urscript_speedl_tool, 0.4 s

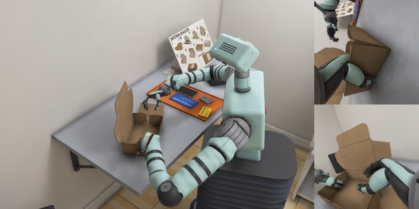R -25 972 1316, -13 45 -89, -99 -8 10, 31, tips 13 18 104, 17 61 105, 4 62 105. L -91 1079 1109, -50 86 6, -9 2 -100, 4, tips 14 -25 104, 21 -40 105, 3 -43 105. Base. Camera 1098, 0 59 81, 100 0 0

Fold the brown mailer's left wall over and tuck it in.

speedl(in_tool([0.006, -0.009, -0.064, 0.30, -0.49, -0.17]), a=5) # right
rq_move(150) # right
set_thumb([0.000, 0.000, 0.000]) # right
set_index([0.000, 0.000, 0.000]) # right
set_middle([0.000, 0.000, 0.000]) # right
speedl(in_tool([0.000, 0.000, 0.000, 0.00, 0.00, 0.00]), a=5) # left
rq_move(255) # left
set_thumb([0.000, 0.000, 0.000]) # left
set_index([0.000, 0.000, 0.000]) # left
set_middle([0.000, 0.000, 0.000]) # left
set_base([0.000, 0.000, 0.000])
